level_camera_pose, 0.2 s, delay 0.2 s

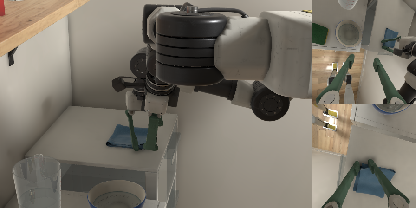R -32 685 1369, -2 100 -3, -97 -2 -24, 28. L -1 540 1145, -8 91 41, 16 -39 90, 64. Camera 1582, 0 38 93, 100 -1 0
R492671592498600497403498476028 L500635536492591541516461590064

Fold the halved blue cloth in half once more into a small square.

R491672592498600498401498485017
